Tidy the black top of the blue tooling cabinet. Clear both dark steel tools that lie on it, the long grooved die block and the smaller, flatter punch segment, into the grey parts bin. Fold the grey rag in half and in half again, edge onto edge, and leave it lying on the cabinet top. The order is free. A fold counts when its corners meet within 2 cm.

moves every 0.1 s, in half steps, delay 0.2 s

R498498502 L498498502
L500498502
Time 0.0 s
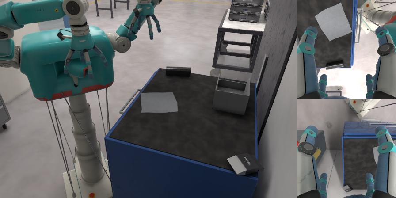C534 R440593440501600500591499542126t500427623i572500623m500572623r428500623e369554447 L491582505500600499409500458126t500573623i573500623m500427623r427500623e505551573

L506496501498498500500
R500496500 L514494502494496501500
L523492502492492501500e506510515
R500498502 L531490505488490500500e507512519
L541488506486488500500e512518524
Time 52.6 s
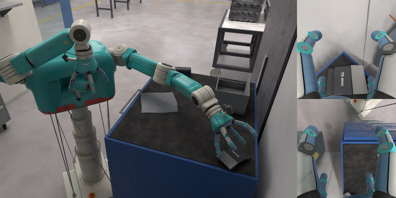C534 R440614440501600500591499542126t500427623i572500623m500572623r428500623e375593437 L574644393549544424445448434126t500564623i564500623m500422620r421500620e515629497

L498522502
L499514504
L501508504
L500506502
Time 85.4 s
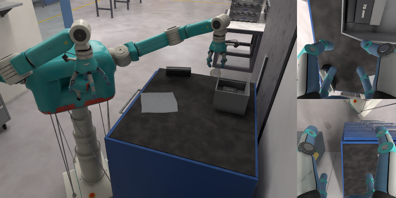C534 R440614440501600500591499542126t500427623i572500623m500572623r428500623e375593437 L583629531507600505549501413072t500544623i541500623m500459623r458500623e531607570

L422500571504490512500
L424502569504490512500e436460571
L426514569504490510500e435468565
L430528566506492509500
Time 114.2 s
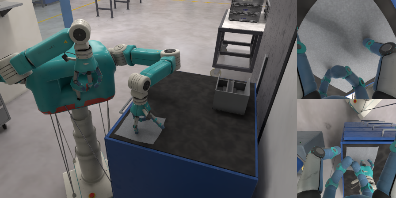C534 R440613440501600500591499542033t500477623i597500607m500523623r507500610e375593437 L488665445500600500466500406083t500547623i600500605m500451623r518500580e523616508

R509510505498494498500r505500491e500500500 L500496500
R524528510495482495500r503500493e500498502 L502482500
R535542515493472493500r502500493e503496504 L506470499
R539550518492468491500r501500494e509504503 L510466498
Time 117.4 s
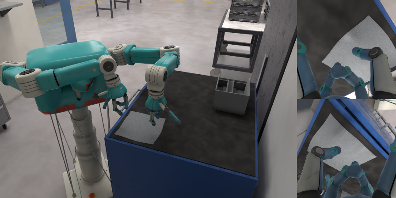C534 R470650451526596490537500593033t500477623i597500607m500523623r517500579e386608439 L504653439500600500466500406034t500524623i600500605m500476623r518500580e522611508

hold
hold
hold
R505520503496500490500e490506489 L500514502
R511540506493498483500 L501530504
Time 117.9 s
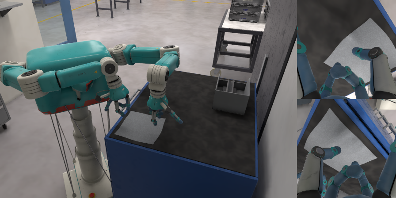C534 R471651451527596490535500594033t500477623i597500607m500523623r517500579e387610439 L505653439500600500466500406034t500524623i600500605m500476623r518500580e522611508

R509544505496498486500 L501536504
R503536504 L501532504
R498528502 L500528502
R498522502 L498522502
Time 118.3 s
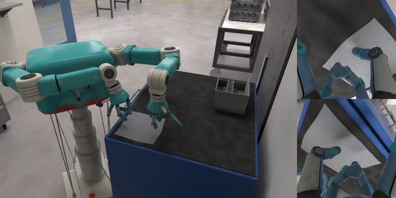C534 R473658452535593487534500594033t500477623i597500607m500523623r517500579e386613437 L506658439500600500466500406034t500524623i600500605m500476623r518500580e523614509

R498514502 L498516502
R498510502 L498510502
hold
hold
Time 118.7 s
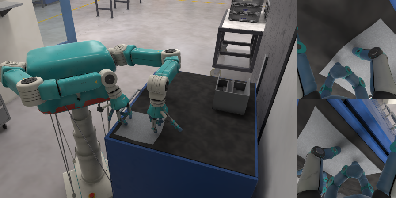C534 R473664452535593487534500594033t500477623i597500607m500523623r517500579e385616436 L506664439500600500466500406034t500524623i600500605m500476623r518500580e523616509

hold
R500498502 L498498502
R502500502 L500502502
R502504500 L500504502
R500504500 L500506502
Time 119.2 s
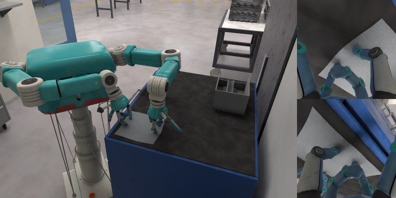C534 R473665452535593487534500594033t500477623i597500607m500523623r517500579e386617436 L505665439500600500466500406034t500524623i600500605m500476623r518500580e523617509

R500504500 L498506502
Rt500499500m500500501 L500506502
R502506502m500501501
Rt500499501m500501502
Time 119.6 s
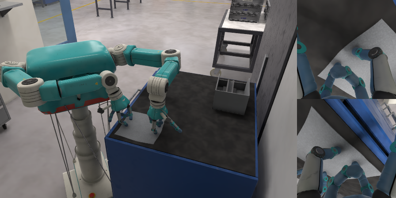C534 R473665452536592487534500594033t500477623i597500607m500523623r517500579e386617436 L505665439500600499466499406033t500523622i600500605m500477623r518500580e523617509

R500504500t500499501
Rm500503503
Rt500500501m500504502
L500506502
Rt500501499m500503499
Rm500503499 Lt500490502m500507501
Rt500500498m500504499 Lt500484497m500513496
Rt500499499 Lt500482496m500513496
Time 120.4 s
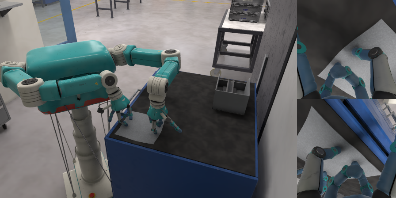C534 R473665452536592487534500594032t500477623i597500607m500523623r517500579e386617436 L505665439500600499466499406032t500522622i600500605m500477622r518500580e524617509

Rm500503501 Lt500480491m500514494
Rt500498502m500502503 Lt500485493m500512495
R500502502 Lm500511495
Rt500499502m500499502
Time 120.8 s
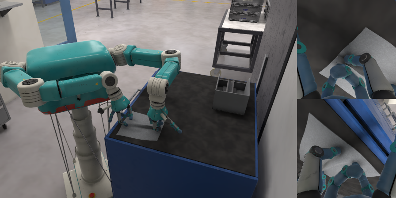C534 R473665452536593487534500594033t500477622i597500607m500524621r517500579e386618437 L505666439500600500466500406000t500502619i600500605m500489619r518500580e524618509

Rt500499502m500500502 Lt500490492m500512494
Rm500501502
Rm500502502
Rm500503502 Lt500490493
Rt500499500m500504501
Lt500491493
Rt500515499m500493501
Rt500515498m500491500
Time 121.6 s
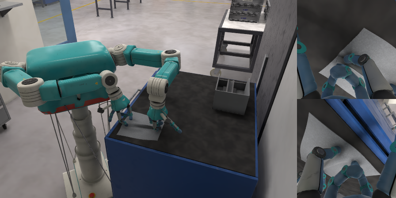C534 R473665452536592487534500594032t500477624i597500607m500522624r517500579e386617437 L505666439500600500466500406000t500502620i600500605m500489620r518500580e523618509

Rt500513499m500492500
Rt500506498
hold
Rt500501499
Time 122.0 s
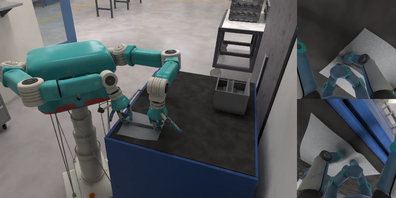C534 R474665452536592487534500594013t500490623i597500607m500516624r517500579e386617437 L506666439500600500466500406000t500502619i600500605m500489620r518500580e523618509

hold
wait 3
Rt500516490m500501500
Rm500486493
Rt500514490m500485492
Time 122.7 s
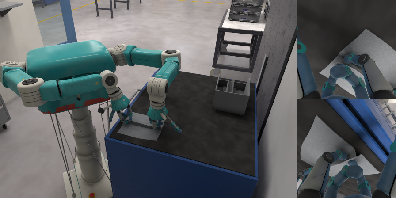C534 R474665452536592487534500594009t500493622i597500607m500515623r517500579e386617437 L505666439500600500466500406000t500502619i600500605m500489620r518500580e523618509

hold
hold
Rm500486493
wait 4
R496502499498502502500 L500496500
R493500497 L500492500
R494496499 L500490498
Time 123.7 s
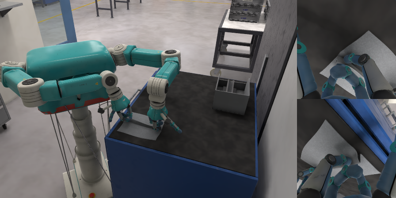C534 R474665452536592487534500594000t500503616i597500607m500514623r517500579e386618437 L505666439500600500466500406000t500502619i600500605m500489620r518500580e523618509

R496494501500500502500 L500490500
hold
L500494502
hold
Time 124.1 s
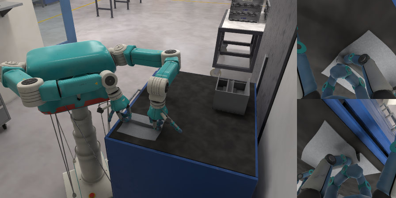C534 R473665451534593487535500594000t500503616i597500607m500514623r517500579e386617436 L506665439500600500466500406000t500502619i600500605m500489620r518500580e523617509

hold
Rt500500501m500492500
Rm500485491
Rm500485491
Rm500485491
